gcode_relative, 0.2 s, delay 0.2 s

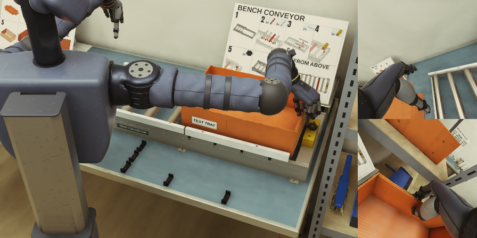R 301 -728 158, 0 0 -100, -39 -92 0, 17, tips 15 31 124, 23 63 126, 6 63 125, -10 40 66, -22 39 60. L 587 -85 334, 0 0 -100, -100 0 0, 96, tips 15 12 123, 21 -106 124, 4 -106 125, -13 -107 122, -28 -104 102. Base. Camera -959 -361 1132, 78 3 -62, 3 -100 -2

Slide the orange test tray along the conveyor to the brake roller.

T1 G91 G1 X-0.8 Y-2.3 Z0.0 A0.0 B0.0 C0.0 S16.1
